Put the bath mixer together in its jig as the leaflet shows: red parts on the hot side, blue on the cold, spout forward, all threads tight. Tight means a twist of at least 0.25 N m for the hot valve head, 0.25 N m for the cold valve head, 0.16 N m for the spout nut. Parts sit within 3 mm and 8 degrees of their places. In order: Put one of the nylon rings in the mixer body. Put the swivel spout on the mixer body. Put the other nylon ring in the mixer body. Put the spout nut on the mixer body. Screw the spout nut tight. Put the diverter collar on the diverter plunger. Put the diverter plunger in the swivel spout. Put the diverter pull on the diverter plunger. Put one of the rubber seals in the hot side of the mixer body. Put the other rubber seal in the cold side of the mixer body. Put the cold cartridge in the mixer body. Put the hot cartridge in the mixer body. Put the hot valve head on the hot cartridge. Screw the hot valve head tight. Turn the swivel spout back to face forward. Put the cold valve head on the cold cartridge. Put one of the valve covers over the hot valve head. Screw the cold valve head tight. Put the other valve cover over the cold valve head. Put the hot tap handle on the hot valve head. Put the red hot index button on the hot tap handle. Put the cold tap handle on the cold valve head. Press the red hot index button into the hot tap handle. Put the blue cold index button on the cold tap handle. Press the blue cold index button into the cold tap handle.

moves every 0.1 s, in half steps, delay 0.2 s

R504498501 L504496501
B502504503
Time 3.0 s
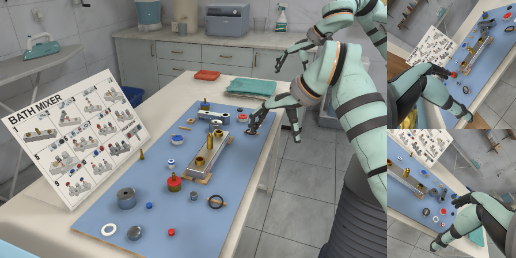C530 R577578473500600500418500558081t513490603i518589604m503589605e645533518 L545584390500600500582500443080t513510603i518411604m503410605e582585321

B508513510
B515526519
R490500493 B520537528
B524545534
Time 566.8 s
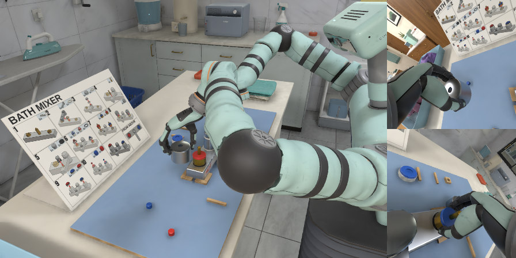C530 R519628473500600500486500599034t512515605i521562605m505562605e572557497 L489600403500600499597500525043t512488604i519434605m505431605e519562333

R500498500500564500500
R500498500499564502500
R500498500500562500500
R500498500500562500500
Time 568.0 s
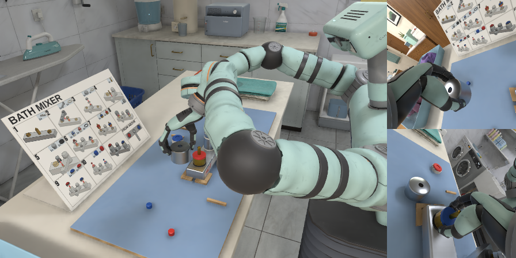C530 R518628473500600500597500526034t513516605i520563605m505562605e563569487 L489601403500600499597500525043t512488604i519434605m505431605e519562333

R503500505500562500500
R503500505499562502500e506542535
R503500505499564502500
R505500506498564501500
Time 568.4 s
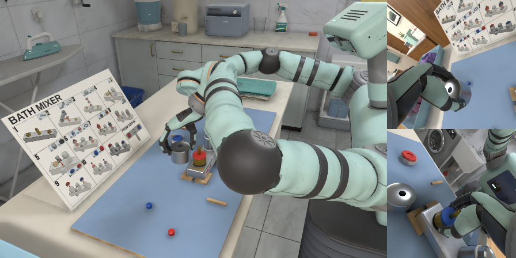C530 R518628472501600501599499484034t514516604i520564606m505563605e563573491 L489601402500600500597500525043t512488604i519434605m505431605e519562333

R505500506498564499500
R505500506500564500500t502519495i499488497
R505500506499564502500
R505500504498566501500
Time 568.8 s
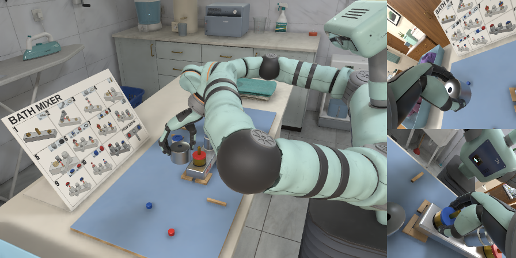C530 R518628473501600501576500435034t514516604i520564605m505563605e568584504 L489601402500600500597500525043t512488604i519434605m505431605e519562333

R505500504498564501500
R505500504498564499500
R505498504498564499500
R505498504499564502500
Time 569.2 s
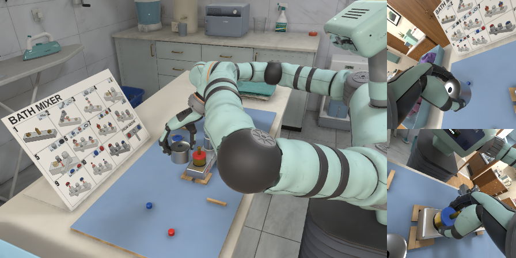C530 R518628473500600500543500410034t512516604i520563605m505562605e574591512 L489601403500600499597500525043t512488604i519434605m505431605e519561333

R505498504499564502500 Lt500484497i500507499
R505498504498564501500
R505498504498564499500e535538523
R506498502500564500500
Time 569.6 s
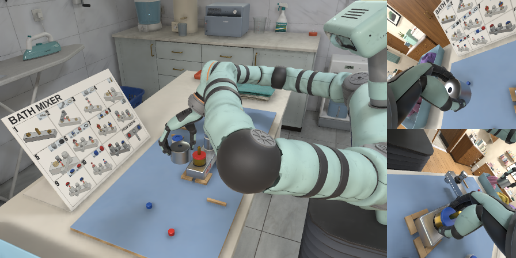C530 R518628473500600500495500400034t512516604i520563605m505562605e582599520 L489601403500600500597500525043t512488604i520434605m505431605e519561333

R506500502499564502500
R506498502498548501500
R506498502498522499500t505519495i498489498
R506498502500506500500
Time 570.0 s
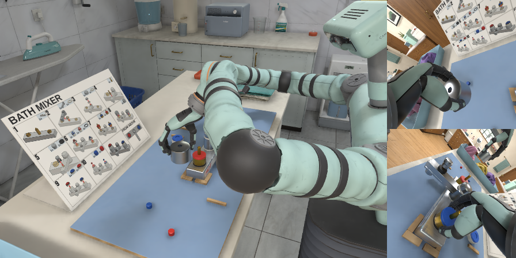C530 R519628473500600500450500413034t512516604i520563605m505563605e590605525 L489601403500600499597500525043t512488604i520434605m505431605e519562333

hold
hold
Rt502510499i499494500m500495499
Rt499500500i500499500m500499500
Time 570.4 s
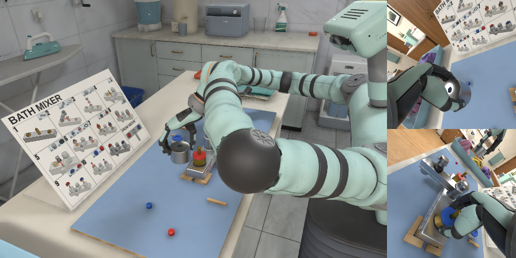C530 R519628473500600500446500416035t513516604i519564605m505563605e591606526 L489601403500600499597500525043t512488604i520434605m505431605e519562333

Rt500499500i500501500m500501500
Rt500498500i500501500m500501500
Rt501498500i500502500m500501500
Rt501497500i500502500m500502500 Lt502484498
R502498501t500493500i500506500m501506500
Rt500494500m501506499
Rt500496500i500502500m501503500
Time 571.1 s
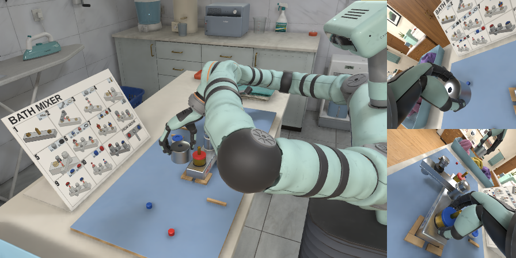C530 R519628473500600500446500416044t513512604i520569606m505568606e591606526 L489601403500600499597500525043t512488604i520434605m505431605e519562333

hold
Rm500499500
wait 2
R502498499500460500500
R502498501500418500500
R500496500500404500500
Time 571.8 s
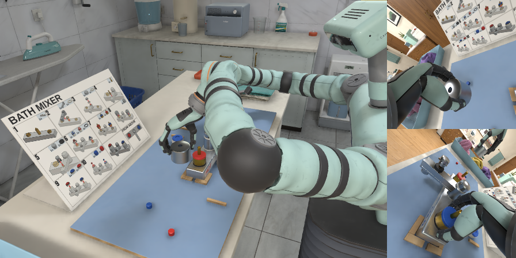C530 R519628473500600500446500416050t513508604i520571606m506571605e591606526 L489601403500600499597500525043t513488604i520434605m505431605e519562333

R501496498500404500500
R501496496500404500500
R501496496502402501500
R503496497502402501500
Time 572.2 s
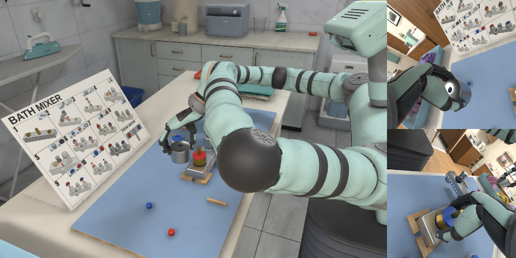C530 R519628473500600499520499402050t513508604i520571606m506571605e578595516 L489601403500600499597500525043t513488604i520434605m505431605e519562333

R502496499502404501500
R502496499502404501500
R502496499502404501500
R502496499502404501500
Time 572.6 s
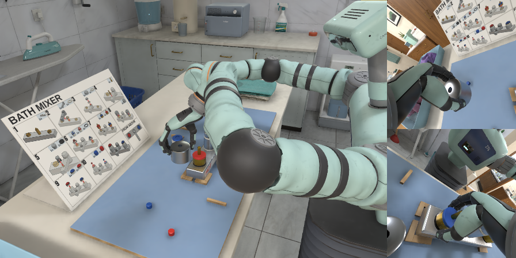C530 R519628473501600499575499434050t513508604i520571606m506571605e569584505 L489601403500600499597500525043t513488604i520434605m505431605e519562333

R502496499503402503500
R504496501503402503500
R506496502502402501500
R506498500502402499500
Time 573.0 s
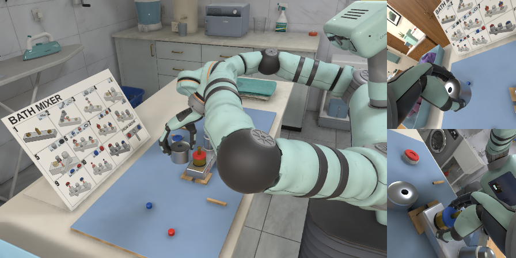C530 R518628473500600499599500511050t513508604i520571606m506571605e563570488 L489601403500600499597500525043t513488604i520434605m505431605e519562333

R504498499502402501500e509472498
R502496499502404501500
R504496501500406500500
R504496501500404500500
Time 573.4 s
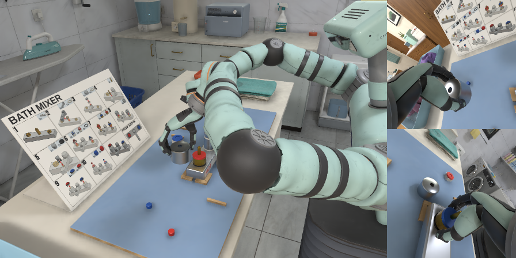C530 R518628473500600500571500570050t513508604i520571606m506571605e564564487 L489601403500600499597500525043t513488604i520434605m505431605e519561333

R504496501499404502500
R504498499499406502500e531492551
R504498499500406500500
R503498503498406499500
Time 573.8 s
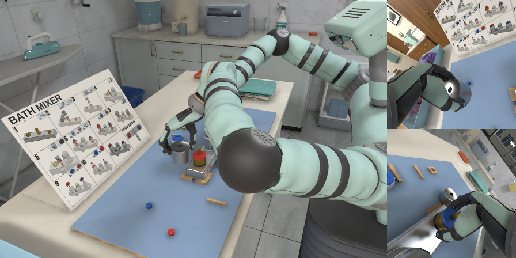C530 R518628473500600501495499600050t513508604i520571606m506571605e572557496 L489600403500600500597500525043t513488604i520434605m505431605e519562333

R504494501498404499500
R506496502500404500500
R506498502498406499500
R503500503498406499500
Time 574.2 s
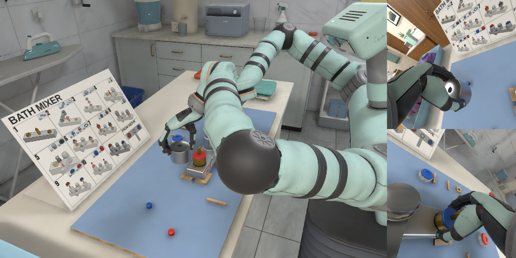C530 R518628472500600501436500577050t513508604i520571606m506571605e579556507 L489601403500600499597500525043t513488604i520434605m505431605e519562333

R501498502498406499500
R501498502498404499500
R501498504496412501500
R499496504496446501500
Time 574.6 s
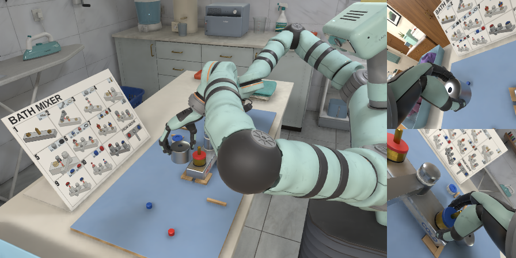C530 R519628472500600501401500513050t513508604i520571606m506571605e592560520 L489601403500600499597500525043t513488604i520434605m505431605e519562333

hold
hold
hold
Rt500503500i500498500m500497500
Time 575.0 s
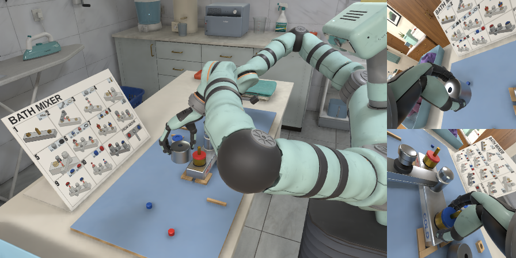C530 R519628473500600500404500470050t513508604i520571606m506571605e597564525 L489601403500600499597500525043t513488604i520434605m505431605e519562333

Rt500506500i500496500m500495500
Ri500496500m500495500
Rt500505500i500495500m500495500
Rt500504500i500495500m500495500
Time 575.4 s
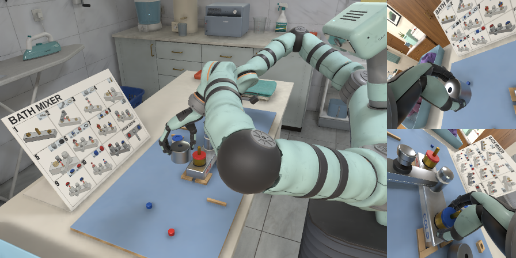C530 R519628473500600500404500471046t513510604i520569606m506568605e597564525 L489601403500600499597500525043t513488604i520434605m505431605e519562333

Rt500504500i500495500m499500500
Rt500499500i500499500m500499500
Rt500506499i500497499m500496499
Rt501512498i500494499m500493498
Rt501513498i500493499m500493498
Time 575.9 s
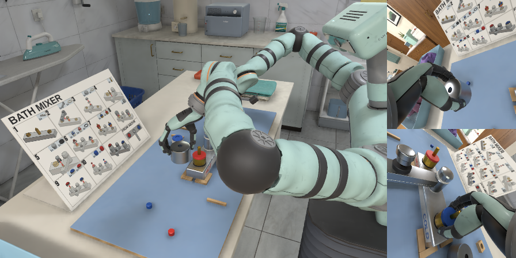C530 R519628473500600500404500471038t513515604i520565606m505565605e597564525 L489601403500600499597500525043t513488604i520434605m505431605e519562333

Rt501513498i499492499m500492498
hold
R502496501499504502500
R504498499500526500500
R504498499500550500500
R504498499502562501500t501513497m500492498
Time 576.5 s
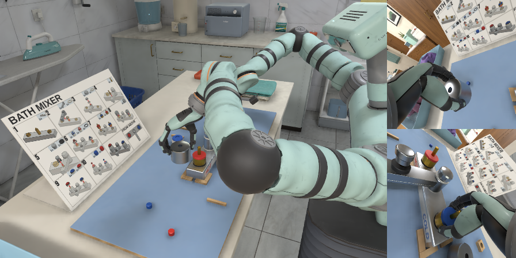C530 R519628473500600499403500475035t513516604i520564605m506564605e597564525 L489601403500600499597500525043t513488604i520434605m505431605e519562333

R504498499502564501500t501515497i499491499m500491498
R502498499500564500500t501517496i499490498m499490497
R502498499500564500500t501518496m499489497
R502498501500564500500
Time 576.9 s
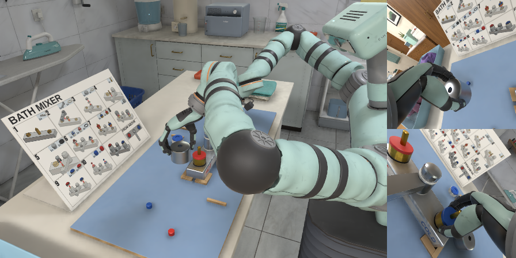C530 R519628473500600500404500527035t513516604i520564605m506564605e590560519 L489601403500600499597500525043t513488604i520434605m505431605e519562333

R502498501502564501500
R502498499502562499500t501515497i499492499m500491498
R502498501501562498500t501512497i499493499m500493498
R502498501500562500500t501513497m500492498
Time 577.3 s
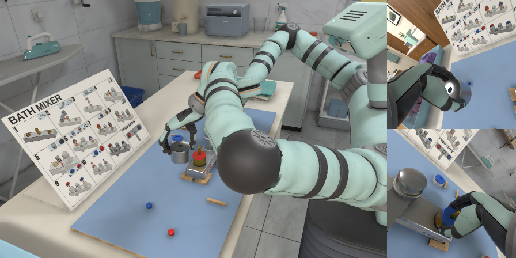C530 R518628473500600500424500565034t513516604i520563605m505564605e584558512 L489601403500600499597500525043t513488604i520434605m505431605e519562333

R502498501502562501500
R504498501502562501500i499494499m500493499
R504498501500562500500t502514498
R504498499500562500500
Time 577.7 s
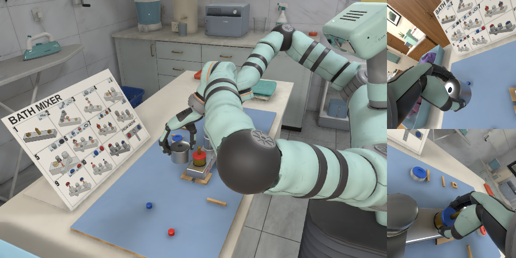C530 R518628473500600500462500593035t512515604i520563605m506563605e576556502 L489601403500600499597500525043t513488604i520434605m505431605e519562333

R504498501500562500500m499493498
R502498501500562500500t501516497i498492499m499492498
R502498501500562500500t501519496m499491498
R502498501500562500500i499491498m500491497
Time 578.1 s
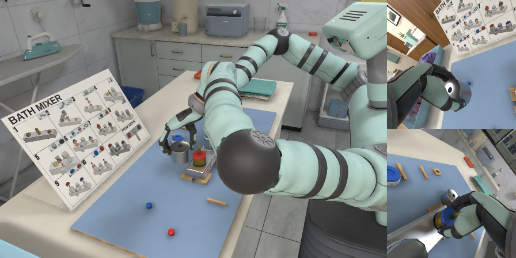C530 R518628473500600500510500600035t513515604i520563605m505563605e570558495 L489601403500600499597500525043t513488604i520434605m505431605e519562333

R502498499502562501500
R504498501502562501500i499491498
R504498501500562500500
R504498501500562500500
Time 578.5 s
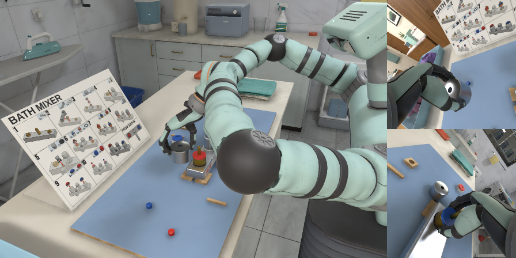C530 R518628473500600501555499583034t513516604i520563605m506563605e566561488 L489601403500600499597500525043t513488604i520434605m505431605e519562333

R504498501499562502500
R504498501499562502500
R504498501500562500500t502516497i499492499m500492498
R504498501500562500500t502513497i499494499m500493498
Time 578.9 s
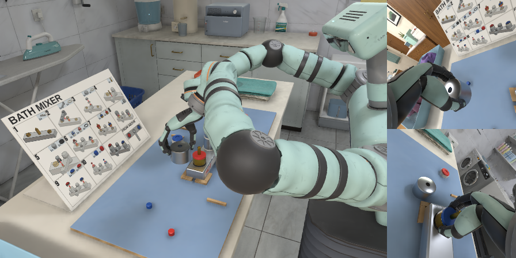C530 R518628473500600500591500542035t513516605i520563605m506563605e563567487 L489601403500600499597500525043t513488604i520434605m505431605e519562333

R504498501500562500500
R503500503500562500500
R503498503500562500500t502514497i499493499e504540528
R504498501500562500500
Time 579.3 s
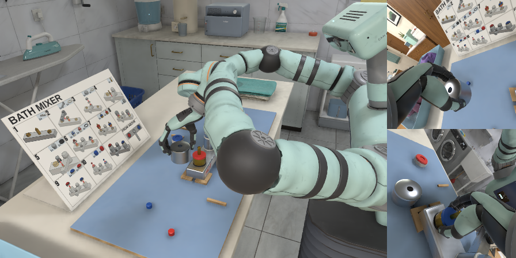C530 R518628473500600500600500501035t513516604i520563605m506564605e563571489 L489601403500600499597500525043t513488604i520434605m505431605e519562333

R503500503500562500500t502516497i498492499m499491498
R505498504500562500500t502517496i498490498m499490497
R506498502499564502500t502518496
R504498501499564502500t503518496
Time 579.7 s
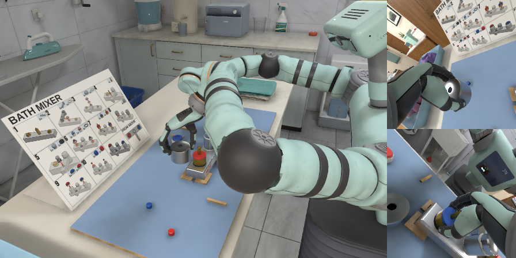C530 R519628473501600500586499450035t513516604i520563605m505564605e566581500 L489601403500600499597500525043t513488604i520434605m505431605e519562333

R504498501499562502500
R504498501499562502500
R504500501498562499500
R504498501498564501500
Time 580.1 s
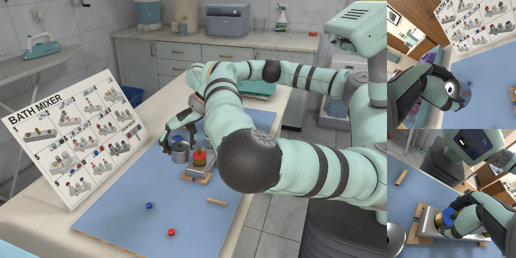C530 R519628473500600501558500418034t513516604i519563605m505564605e571588509 L489601403500600499597500525043t513488604i520434605m505431605e519562333

R504498501499564502500
R504498501499562502500
R504498501499562502500e536542525
R504500501500562500500
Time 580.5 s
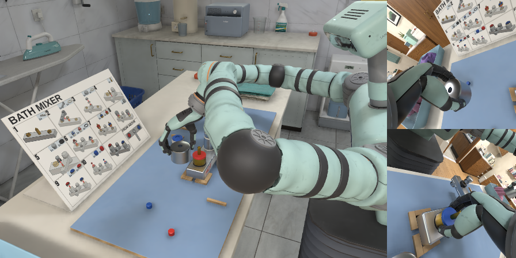C530 R519628473501600500513500401034t513516604i519563605m505564605e579596518 L489601403500600499597500525043t513488604i520434605m505431605e519562333

R504500501500562500500
R504498501499562502500
R504498501499558502500
R504498501499536502500t501518496
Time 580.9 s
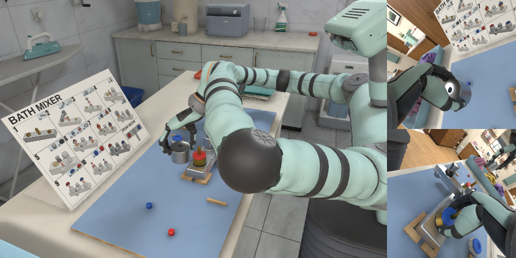C530 R519628473501600500465500406034t513517604i519563605m505564605e587604523 L489601403500600499597500525043t513488604i520434605m505431605e519561333

hold
hold
R502498501
Rt501513497i499492499m501492498
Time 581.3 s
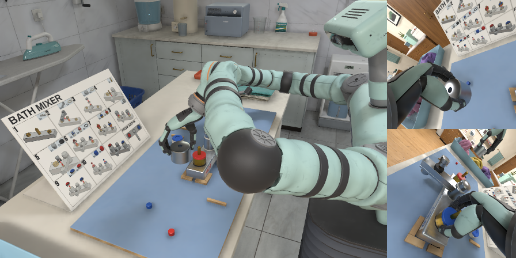C530 R519628473500600499445499416034t513517604i519564605m505564605e592606526 L489601403500600499597500525043t513488604i520434605m505431605e519562333

Rt500505500i500497500m500497500
Rt500499500i500501500m500501500
Rt500499500i500501500
Rt500498500i500502500m500502500
Rt500498500i500502500m500502500
Rt500493500i500505500m500505500
Ri500505500m500505500
Ri500503500m500502500
hold
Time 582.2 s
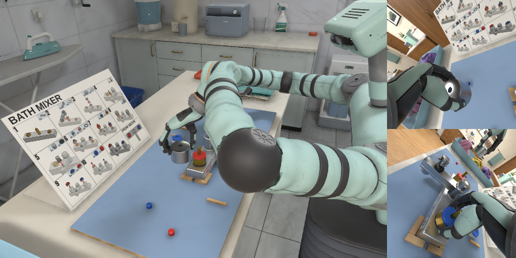C530 R519629473500600499446499416045t513511605i520569606m505570605e592606526 L489601403500600499597500525043t513488604i520434605m505431605e519561333

hold
hold
R502498499502460501500
R502498499502418501500
R500496500500404500500
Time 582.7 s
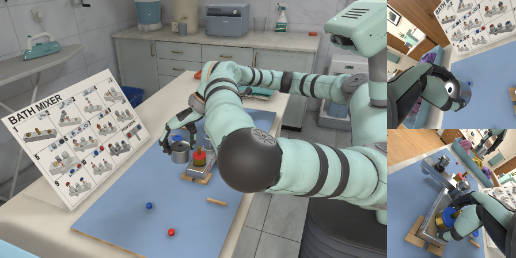C530 R519629473500600500450500414050t513508604i520571606m505571605e592606526 L489600403500600499597500525043t513488604i520434605m505431605e519561333

R501496498500404500500
R501496496500404500500
R501496498500402500500
R501496498502404501500
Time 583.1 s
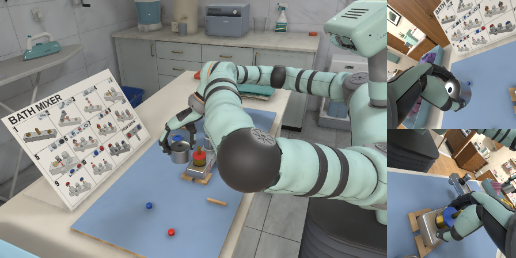C530 R519629473500600499529499404050t513508604i520571606m505571605e578595516 L489601403500600499597500525043t513488604i520434605m505431605e519561333

R502496499502404501500
R502496499502404501500
R502494499502402501500
R502494499504402501500
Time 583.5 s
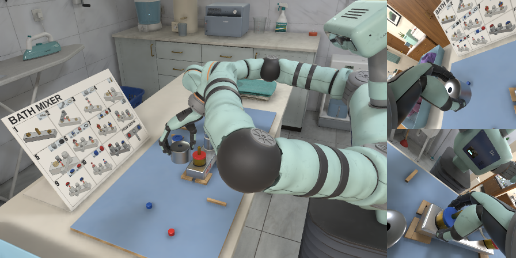C530 R518629473500600499581499441050t513508604i520571606m505571605e569585505 L489601403500600499597500525043t513488604i520434605m505431605e519561333

R502496499504402501500
R504498499502402501500
R506498500502402501500
R506498500502402501500
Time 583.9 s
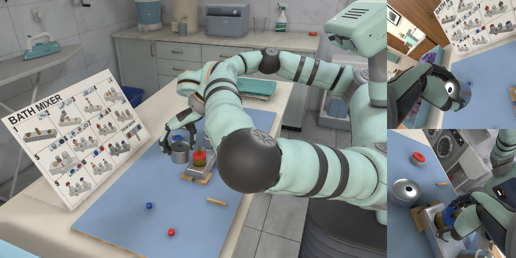C530 R518629473500600499599500511050t513508604i520571606m505571605e563573490 L489601403500600499597500525043t513488604i520434605m505431605e519561333

R504498501502404501500e510472501
R504496501502404501500
R504496499500404500500
R504496499499404502500
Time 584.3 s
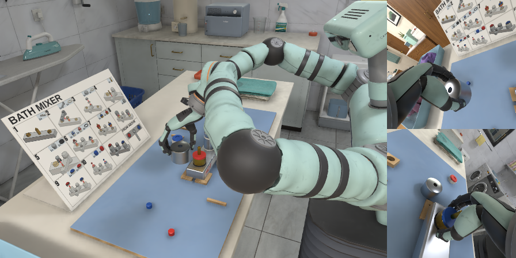C530 R518629473501600500565499576050t513508604i520571606m505571605e564564487 L489601403500600499597500525043t513488604i520434605m505431605e519562333

R506496502499406502500
R506496502500406500500e531488549
R504496499500406500500
R504498501498406499500
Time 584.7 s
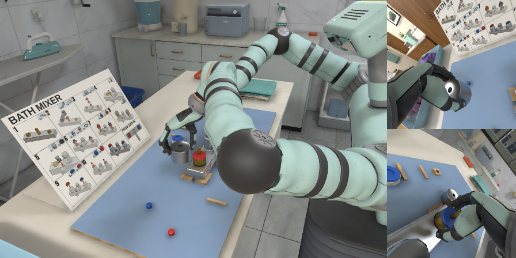C530 R519629473500600501486499599050t513508604i520571606m505571605e572557496 L489601403500600500597500525043t513488604i520434605m505431605e519562333

R504498501498406499500
R504498501498406499500
R503496503498406499500
R503496503498404501500
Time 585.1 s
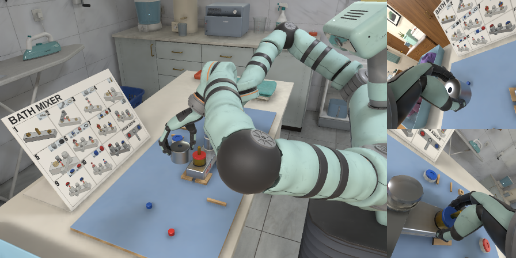C530 R519629472500600501429500571050t513508604i520571606m505571605e579556506 L489601403500600499597500525043t513488604i520434605m505431605e519562333

R503498503498404501500
R503498505498404499500
R501500504498412499500
R499498502498448501500
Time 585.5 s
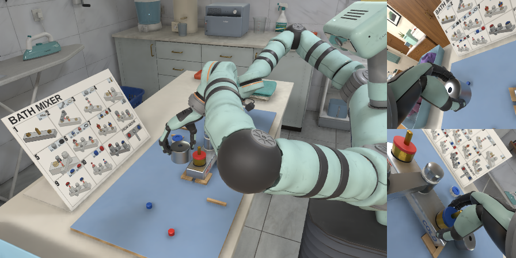C530 R520629472500600501400500494050t513508604i520571606m505571605e594561523 L489600403500600499597500525043t513488604i520434605m505431605e519562333

R499496502498484501500
hold
hold
R500496500
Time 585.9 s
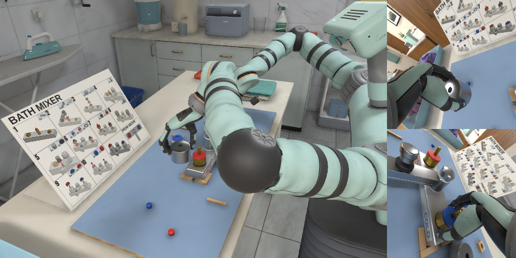C530 R519629473499600500404499470050t513508604i520571606m505571605e597563525 L489601403500600499597500525043t513488604i520434605m505431605e519562333

R498496499t500504500i500498500m500497500
Rt500506500i500495500m500495500
Rm500495500
Rt500504500i500495500m500495500
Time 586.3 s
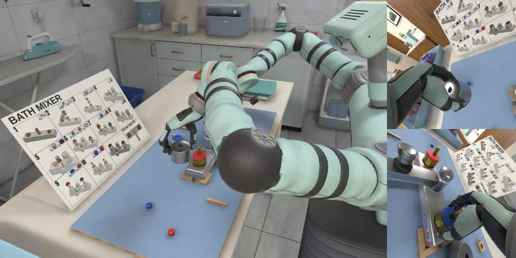C530 R519628473499600500404499471045t513511605i520569606m505568605e596563525 L489601403500600499597500525043t513488604i520434605m505431605e519562333

Rt500504500i500495500m500495500
Rt500504500i500495500m500498500
R502496499t499500500i500499500 Lt500484498i498507499m501509498
Rt500511498i499494499m500494498
Rt502522494i499489497m500489496
